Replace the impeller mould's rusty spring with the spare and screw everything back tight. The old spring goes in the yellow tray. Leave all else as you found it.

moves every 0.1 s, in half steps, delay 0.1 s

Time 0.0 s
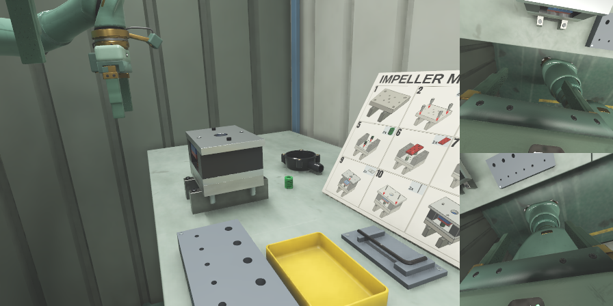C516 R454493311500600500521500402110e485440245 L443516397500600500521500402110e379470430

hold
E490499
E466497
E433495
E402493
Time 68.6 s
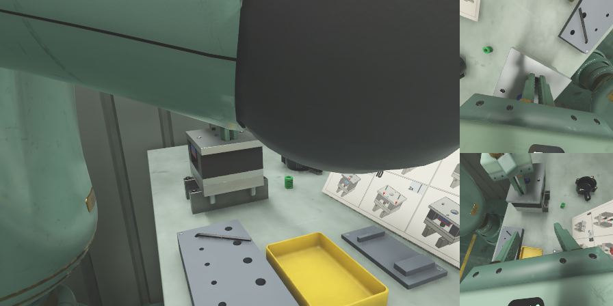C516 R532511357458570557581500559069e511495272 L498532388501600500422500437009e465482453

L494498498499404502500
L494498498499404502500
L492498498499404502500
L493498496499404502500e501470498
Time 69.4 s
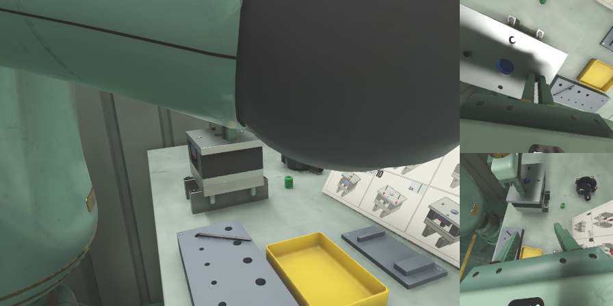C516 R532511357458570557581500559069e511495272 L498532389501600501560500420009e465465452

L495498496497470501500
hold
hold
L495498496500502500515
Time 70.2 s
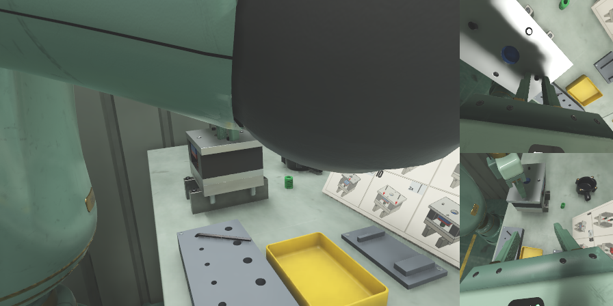C516 R531511356458570557581500559069e511495272 L497531388500600500574500433024e465464452

hold
hold
hold
hold
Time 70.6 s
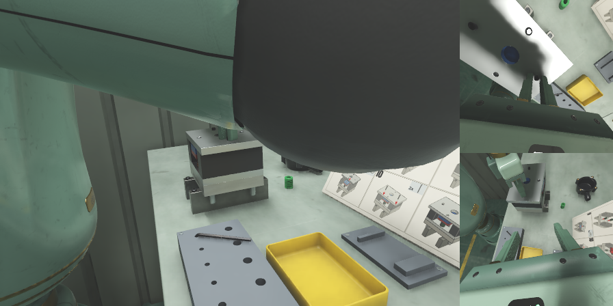C516 R532511357458570557581500559069e511495272 L497531388500600500574500433016e465464452

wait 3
L500498500500504500500
L500498500500522500500e501514503
L500498500500544500500
L500500500500572500500
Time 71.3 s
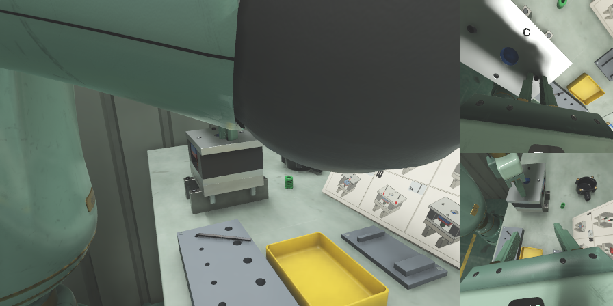C516 R531511357458570557581500559069e511496272 L498531388500600500569500428016e465465452

L498500499500594500500
L498500499500602500500
L500500500500604500500e500540500
L500500500500604500500
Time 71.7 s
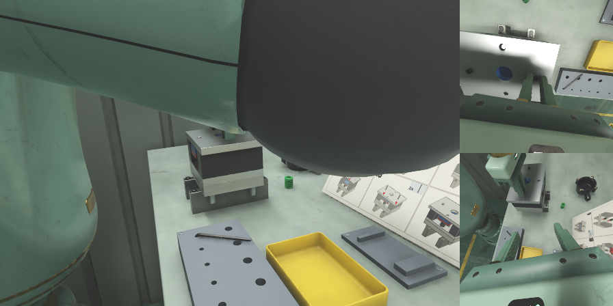C516 R531511357458570557581500559069e511496272 L498531388500600500511500401016e465471453

L498500499500604500500
L498500499503604499500e501536496
L499500497501604498500
L498500499500604500500
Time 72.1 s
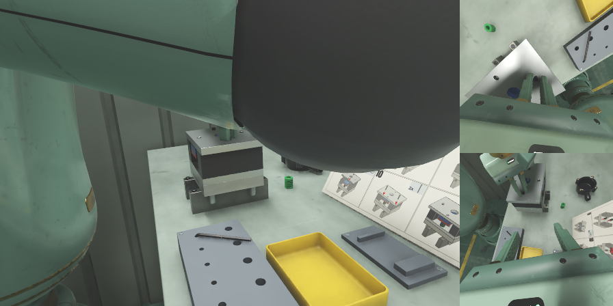C516 R532511357458570557581500559069e511495272 L498531388500600500437500423016e465480453

L497500501500604500500e500536494
L500500500500604500500
L500500500501604498500
L500498500501604498500e497536489
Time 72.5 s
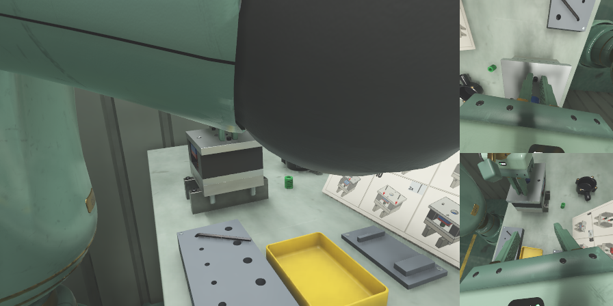C516 R531511357458570557581500559069e511496272 L498531388500600499400499491016e465488452

L498500499500604500500
L498500499500604500500
L500500500501604498500
L500500500501604498500
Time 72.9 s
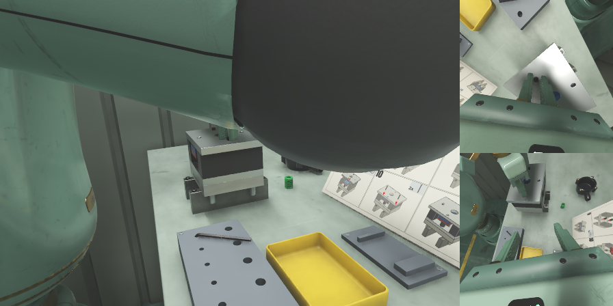C516 R532511357458570557581500559069e511495272 L498531388500600499431500572016e464497449

L498500499500604500500e501508496
L498498499500604500500e502496501
L499498502501604498500e500496500
L500498500501604498500e499496502
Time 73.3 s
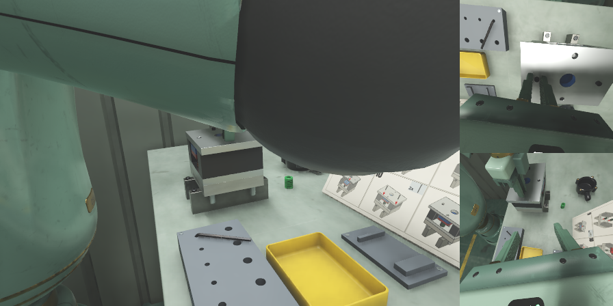C516 R532511357458570557581500559069e511495272 L497531388499600500494500600016e464498449

L498500499500600500500
L498500499500582500500e500500500
L500500500500558500500
L500498500500532500500
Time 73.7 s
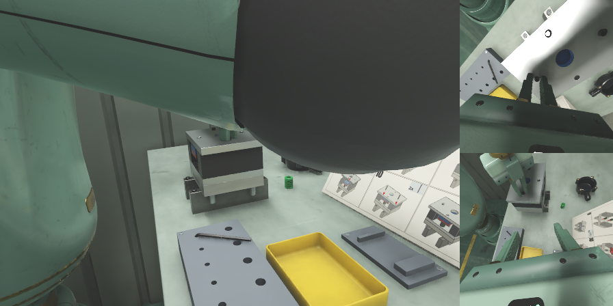C516 R532511357458570557581500559069e511495272 L497531388500600500561500579016e464498448

hold
L498500499
hold
hold
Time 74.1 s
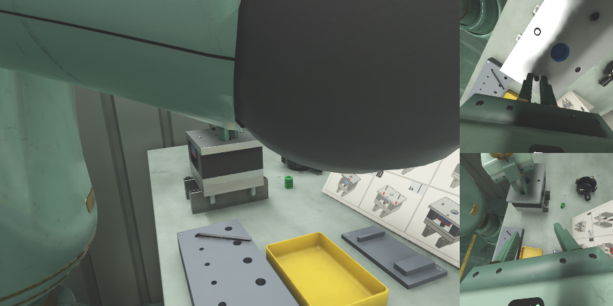C516 R532511357458570557581500559069e511495272 L497531388500600500572500570016e464498448

hold
L500498500500500500485
hold
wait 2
L498498499500488500500
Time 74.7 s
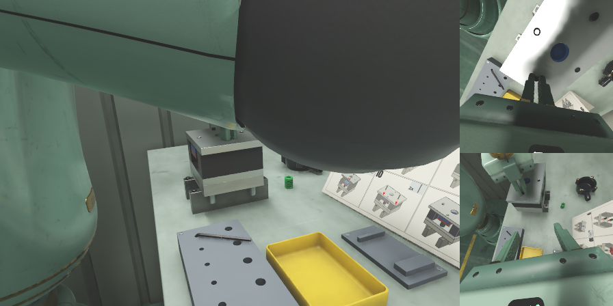C516 R532511357458570557581500559069e511495272 L498531388500600500572500570009e464498448

L498498499500468500500
L498498499500442500500
L498498499500418500500
L498498499500404500500
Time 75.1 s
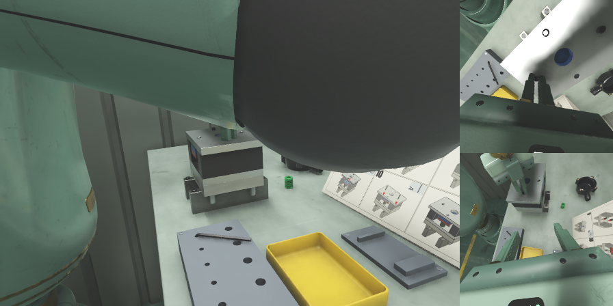C516 R531511357458570557581500559069e511495272 L498531388500600500545500589009e464493450

L498498499500400500500e503466509
L498498499500398500500
L498498499500398500500
L498498499500400500500
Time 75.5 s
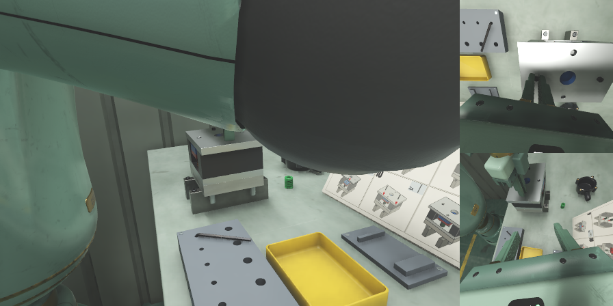C516 R532511357458570557581500559069e511495272 L498531388500600500480500598009e464488452

L498498499499400502500e501466503
L498498499499398502500
L499498497500398500500
L499498497502400501500
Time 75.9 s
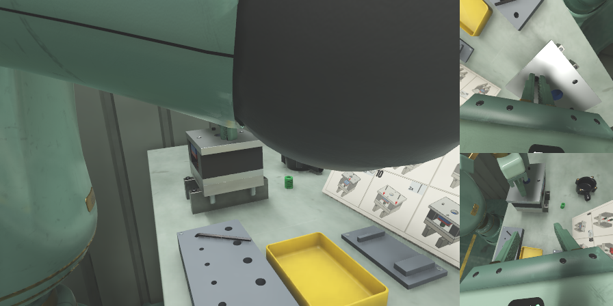C516 R532511357458570557581500559069e511495272 L498531388500600499417500556009e465480453

L496498499500400500500e503470499
L496498499500398500500
L499498497499398502500
L499498497499400502500
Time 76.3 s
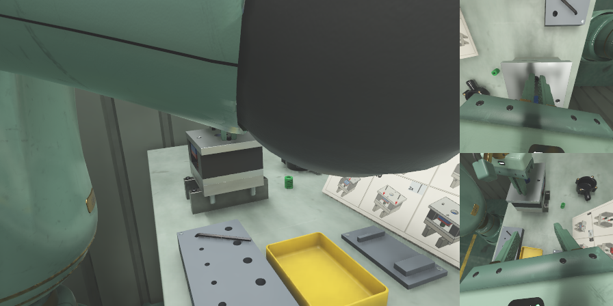C516 R532511357458570557581500559069e511496272 L498531388501600500402501483009e465472453

L499498497500400500500
L499498497500400500500
L499498497500400500500e497472497
L499498497500398500500
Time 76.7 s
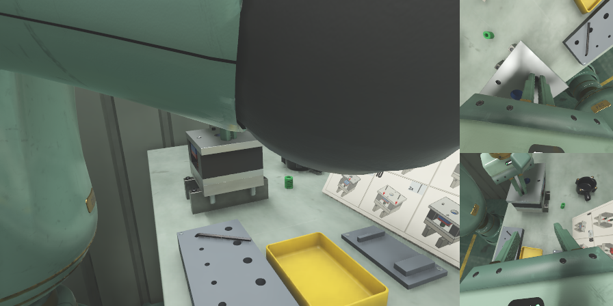C516 R532511357458570557581500559069e511496272 L498531388500600500442500419009e465464452

L499498497500398500500
L499498497500400500500
L499498497500400500500
L499498497500398500500
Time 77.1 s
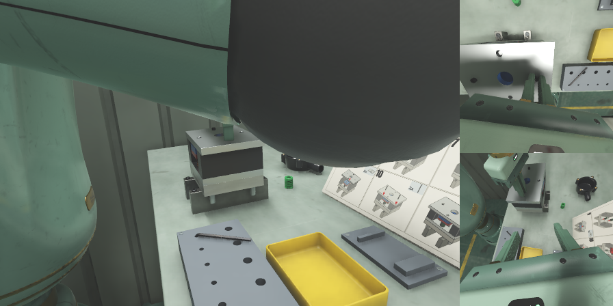C516 R532511357458570557581500559069e511495272 L498531388500600500515500401009e465457450

L499498497500398500500
L499498497500412500500
L499498497500432500500
L499496497501456498500
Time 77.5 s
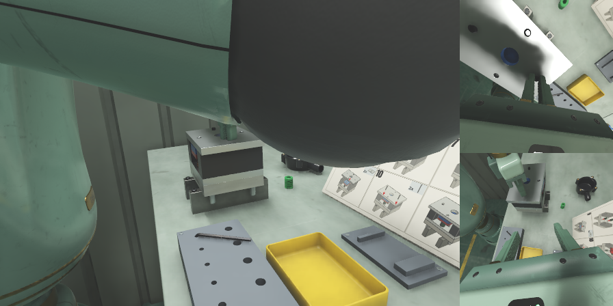C516 R532511357458570557581500559069e511495272 L498531388499600500578501437009e464449446

L499496497501482498500
hold
hold
L499496497498500499514
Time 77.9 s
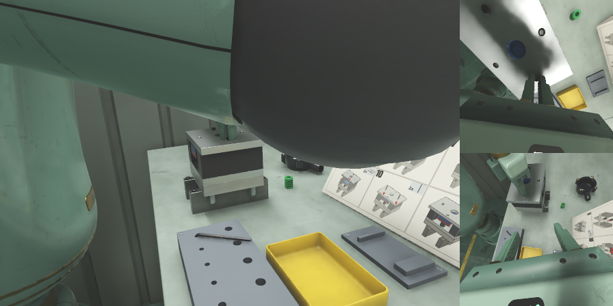C516 R532511357458570557581500559069e511495272 L498531388500600501589500454009e464447445

L499496497498500499507
L498498499500502500500
hold
L500500500500514500500
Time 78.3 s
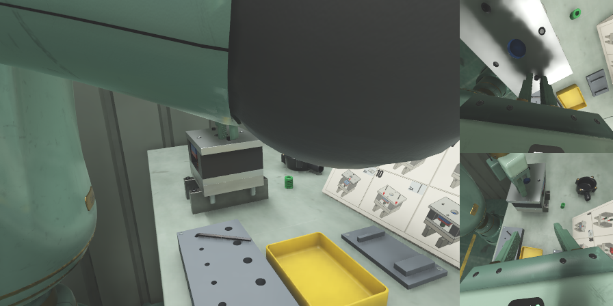C516 R532511357458570557581500559069e511495272 L498531388500600500589500454016e464447445

L500500500500534500500
L500500500500560500500
L498500499500586500500
L498500499500600500500
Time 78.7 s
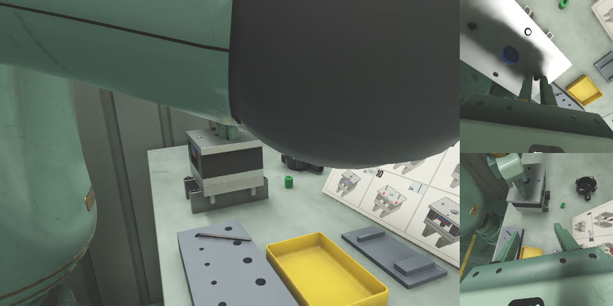C516 R532511357458570557581500559069e511495272 L498531388500600500568500427016e464449447

L500500500500604500500
L499500502500606500500e503546516
L497498501500606500500
L498498499500604500500
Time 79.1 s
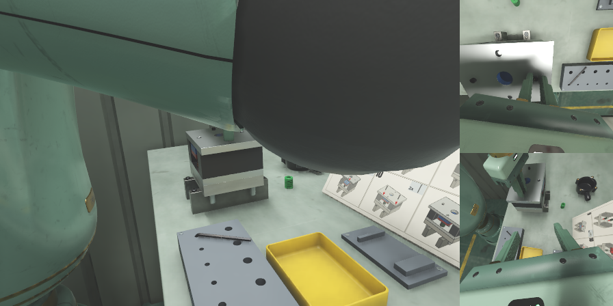C516 R531511357458570557581500559069e511495272 L498531388500600500495500400016e465458450

L500498500500604500500
L498500499500606500500
L498500499500606500500
L500500500501606498500
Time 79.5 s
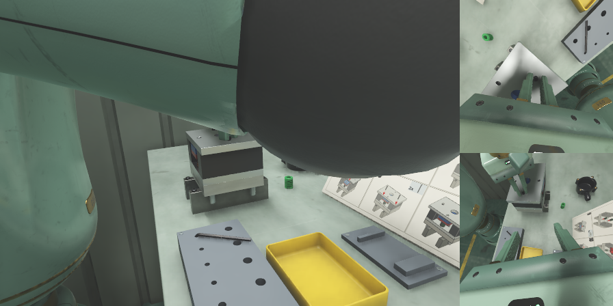C516 R531511357458570557581500559069e511496272 L498531388500600500424500435016e465466452

L500500500501604498500
L497498501500604500500
L497498501500606500500e498538499
L498500499500606500500
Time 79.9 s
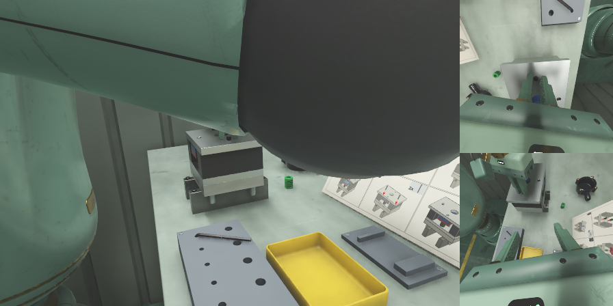C516 R532511357458570557581500559069e511496272 L498531388500600500400500509016e465473453

L498500499501604498500
L498500499501604498500
L500500500500606500500e499540496
L498500499500606500500
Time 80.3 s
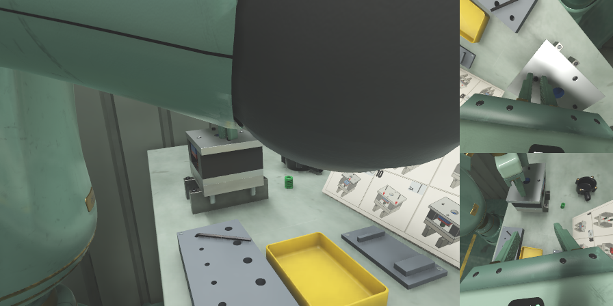C516 R532511357458570557581500559069e511495272 L497531388500600500437500578016e464481453

L498500499500606500500
L500500500501604498500
L500500500501604498500e499540489
L500500500500606500500
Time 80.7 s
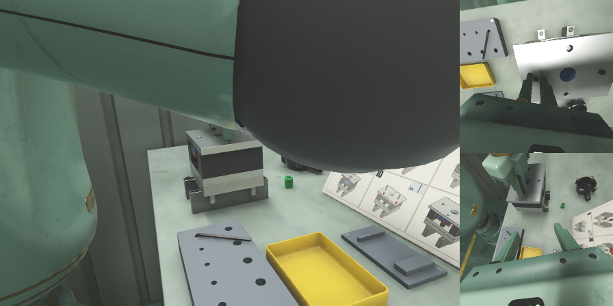C516 R532511357458570557581500559069e511495272 L497531388500600500513500599016e464489451

L499500497500606500500
L499498497500604500500
L498500499500604500500e498514493
L500500500500606500500
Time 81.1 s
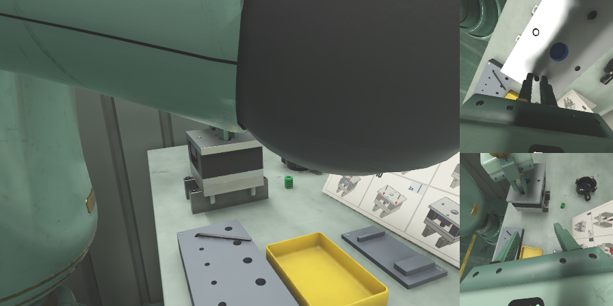C516 R532511357458570557581500559069e511496272 L497531388500600500580501559016e464497449

L499500502501606498500
L498500499500592500500
L499500497500572500500
L498500499500546500500
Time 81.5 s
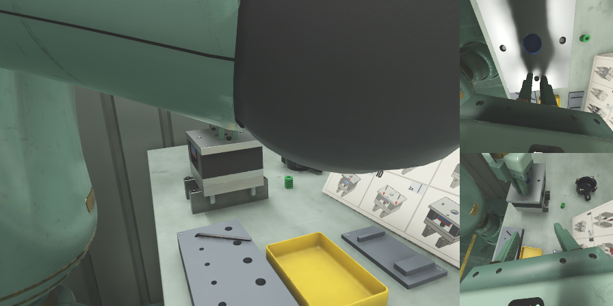C516 R532511357458570557581500559069e511495272 L498531388500600500600500490016e463501447

hold
hold
L500500500500500500500
hold
hold
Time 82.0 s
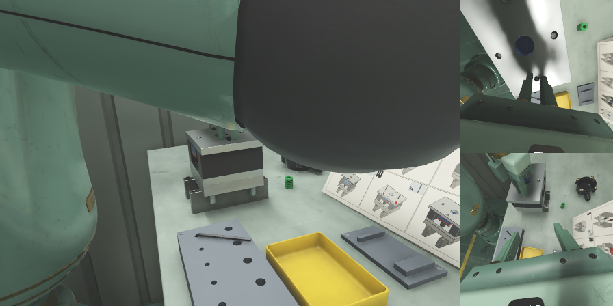C516 R532511357458570557581500559069e511495272 L498531388500600500597500476016e463503446

L498498499500500500484
hold
hold
hold
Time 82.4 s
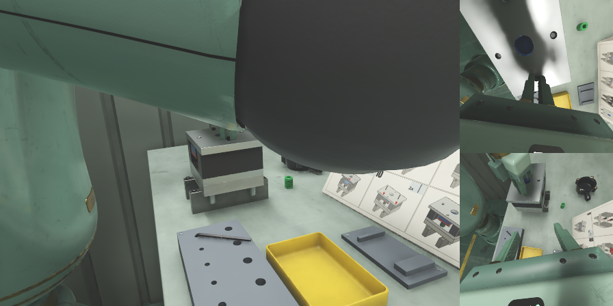C516 R532511357458570557581500559069e511495272 L498531388500600500597500476009e463503446

L498498499500488500500
L499498497500466500500
L499498497500440500500
L498498499500414500500
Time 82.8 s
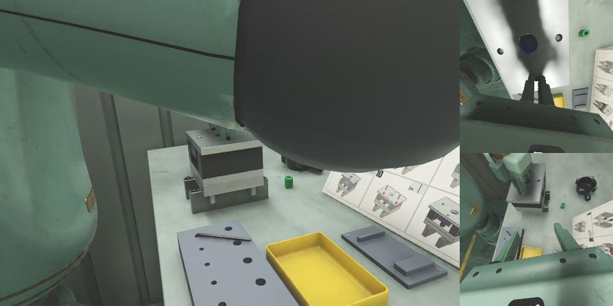C516 R531511357458570557581500559069e511495272 L498531388500600500600500494009e463502447

L498498499500398500500
L498498499502394501500
L498498499502396501500e505464510
L496498499500396500500
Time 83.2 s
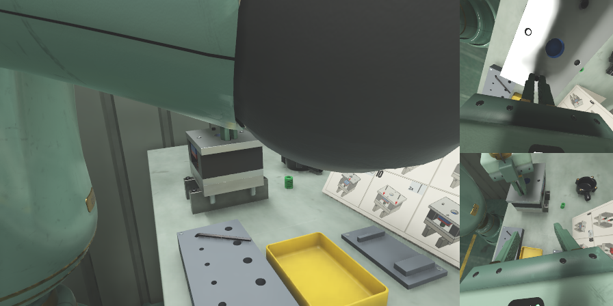C516 R532511357458570557581500559069e511495272 L498531388500600500577500564009e464494450

L496498499500394500500
L496498499499394502500
L496498499499396502500e502466507
L494498498500396500500
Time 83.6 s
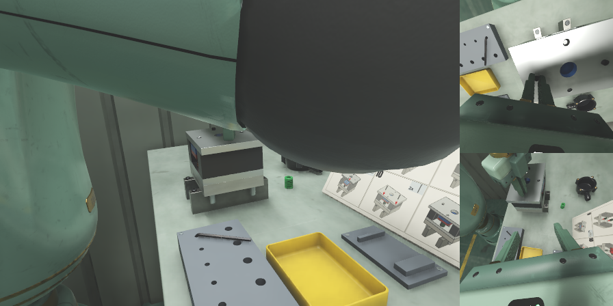C516 R532511357458570557581500559069e511496272 L498531388500600500497500600009e465484452

L494498498500394500500
L494498498499394502500
L494498498499394502500
L495498496499394502500
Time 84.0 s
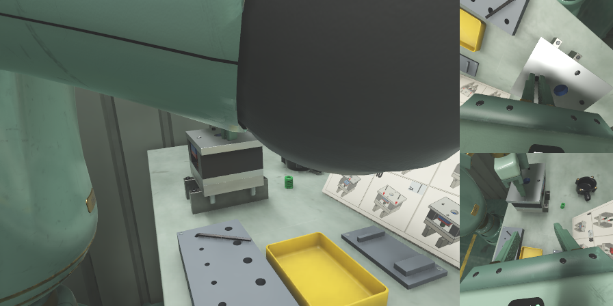C516 R532511357458570557581500559069e511496272 L498531388501600500433500574009e465478453

L497498497499396502500e501470498
L497496497499396502500
L497496497500396500500
L497496497500396500500
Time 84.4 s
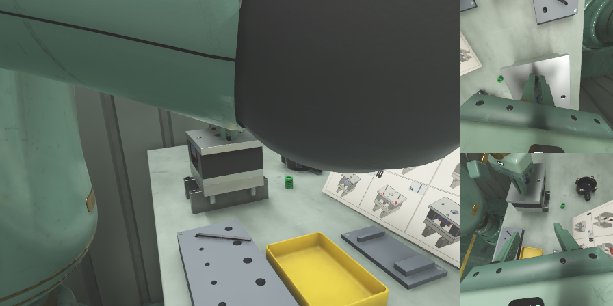C516 R532511357458570557581500559069e511495272 L498531388500600500400500503009e465470453

L497496497500394500500
L499496497500394500500
L499496497498396499500
L499496497498396499500
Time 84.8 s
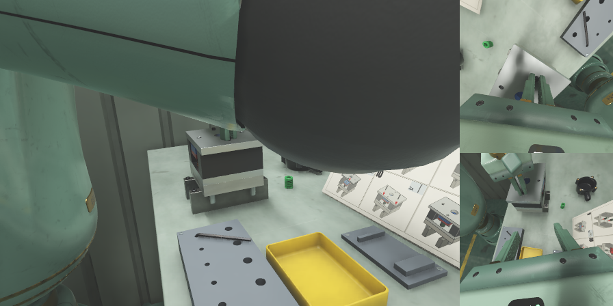C516 R531511357458570557581500559069e511495272 L498531388500600500429500430009e465462451

L499496497500394500500
L499498497500394500500
L501498498500394500500
L501498498500396500500
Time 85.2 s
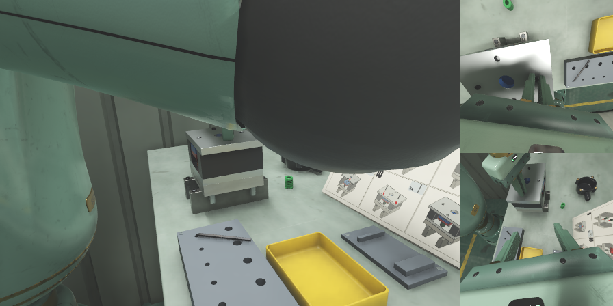C516 R531511357458570557581500559069e511495272 L498531388500600500501500400009e464454449

L501498498500396500500
L501498498500394500500e497468484
L501498498500406500500
L500498500501428498500
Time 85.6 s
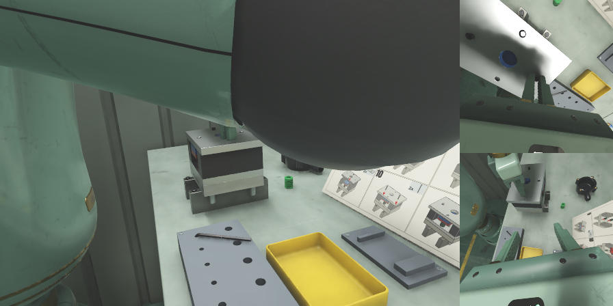C516 R532511357458570557581500559069e511495272 L498531388499600500572501431009e464446445

L500498500501454498500
hold
hold
L500498500500500500500
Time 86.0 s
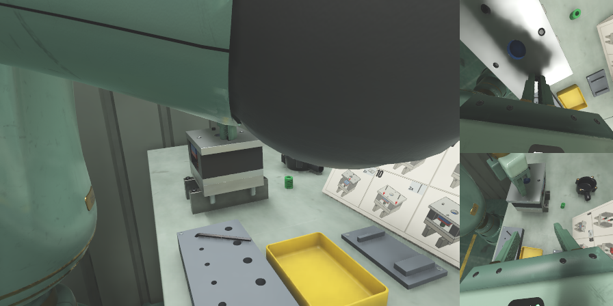C516 R531511357458570557581500559069e511495272 L498531388500600500588500453009e463442442

hold
hold
L500498500500500500514
L500498500500500500508
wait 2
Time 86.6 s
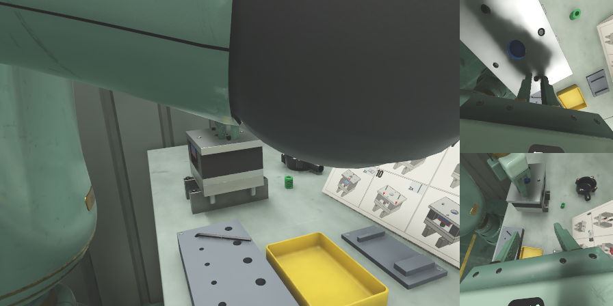C516 R532511357458570557581500559069e511495272 L498531388500600500589500454016e463442442

L498498499500512500500
L498498499500534500500
L498500499500560500500
L498500499500586500500
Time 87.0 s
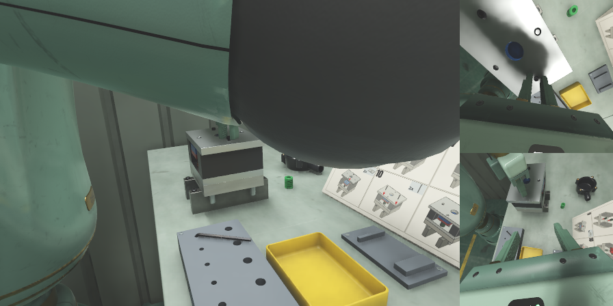C516 R532511357458570557581500559069e511495272 L498531388500600500582500443017e463443443

L498498499500600500500
L497498501500604500500
L499500502500606500500
L500500500500606500500
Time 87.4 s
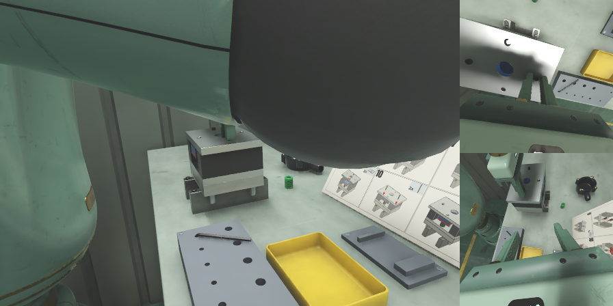C516 R532511357458570557581500559069e511495272 L498531388500600500515500401017e464453448

L498500499500604500500
L498500499500604500500
L498500499500606500500
L498500499500606500500
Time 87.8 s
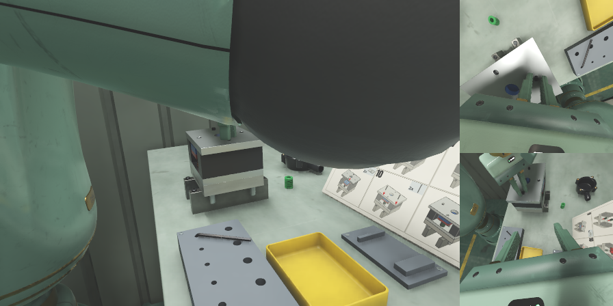C516 R532511357458570557581500559069e511495272 L498531388500600500448500415017e464459451

L498500499500606500500
L498500499500604500500
L500500500500604500500
L501500498500606500500e503540503
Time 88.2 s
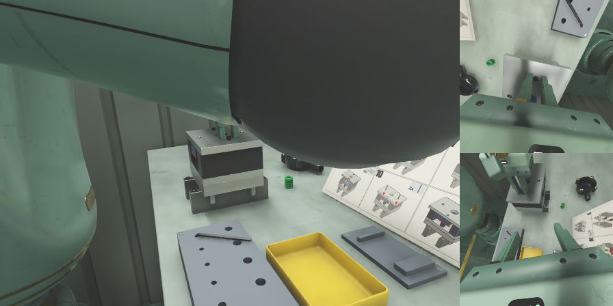C516 R532511357458570557581500559069e511495272 L498531388500600500401500489017e465468453

L499500497501606498500
L498500499501604498500
L500498500500604500500
L498498499500606500500
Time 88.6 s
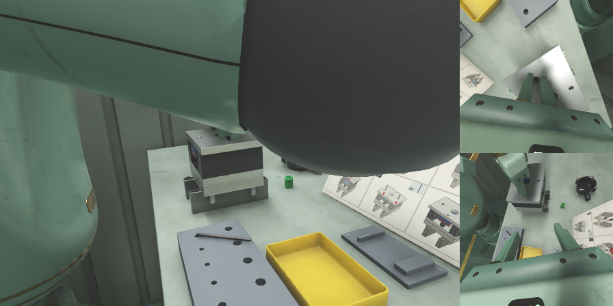C516 R532511357458570557581500559069e511495272 L498531388500600500417500556017e465475453

L498500499500606500500e499540496
L500500500500604500500
L501500498501606498500
L499500497501606498500
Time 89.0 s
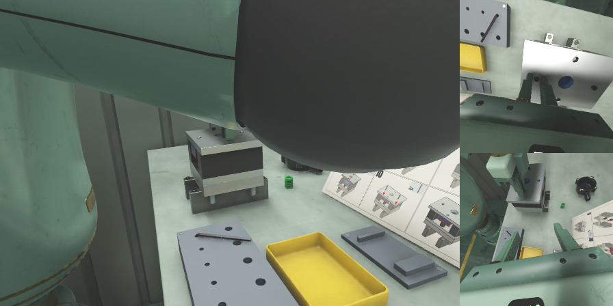C516 R532511357458570557581500559069e511495272 L498531388499600500483500598017e465483452

L498500499500604500500
L497500501500604500500e497542491
L499500502500606500500
L500500500500606500500
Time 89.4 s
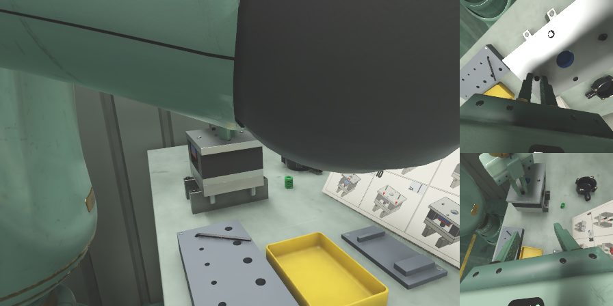C516 R532511357458570557581500559069e511495272 L497531388500600500559500581017e464491451

L498500499500604500500
L498500499500604500500e497536484
L498498499500594500500
L499500497500572500500
